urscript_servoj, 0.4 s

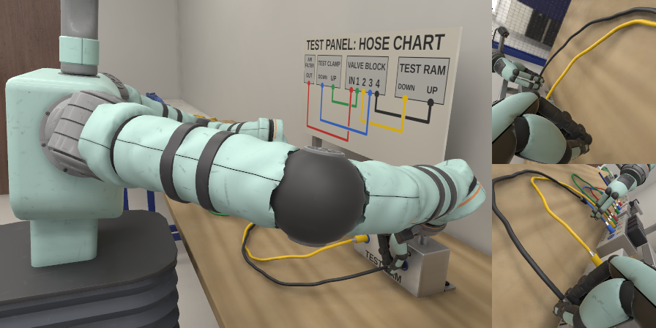R joints 67 69 -67 81 144 -73 -59, 527 -279 44, 10 0 -100, -2 100 0, 0, tips 19 34 103, 18 44 106, 5 48 105. L joints 63 34 -56 103 80 -71 0, 476 -29 48, 32 1 -95, -3 100 0, 0, tips 14 -38 103, 20 -41 105, 6 -40 104. Torso joints 258. Base. Camera 82 -789 411, 31 91 -27, 95 -32 0
servoj([1.1709, 1.2067, -1.1743, 1.4090, 2.5135, -1.2755, -1.0368]) # right
rq_move(255) # right
set_thumb([0.019, 0.034, 0.103]) # right
set_index([0.018, 0.044, 0.106]) # right
set_middle([0.005, 0.048, 0.105]) # right
servoj([1.1018, 0.5900, -0.9707, 1.8051, 1.3960, -1.2378, -0.0086]) # left
rq_move(255) # left
set_thumb([0.014, -0.038, 0.103]) # left
set_index([0.020, -0.041, 0.105]) # left
set_middle([0.006, -0.040, 0.104]) # left
set_torso([0.258])
set_base([0.000, 0.000, 0.0000])

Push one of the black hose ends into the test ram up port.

servoj([1.1680, 1.2275, -1.1694, 1.4418, 2.5099, -1.2622, -1.0256]) # right
set_thumb([0.016, 0.052, 0.095]) # right
set_index([0.017, 0.030, 0.100]) # right
set_middle([0.004, 0.038, 0.100]) # right
servoj([1.0999, 0.5943, -0.9714, 1.8213, 1.3891, -1.2420, 0.0046]) # left
set_thumb([0.015, -0.054, 0.095]) # left
set_index([0.017, -0.032, 0.101]) # left
set_middle([0.005, -0.033, 0.100]) # left
set_base([0.000, 0.000, 0.0002])
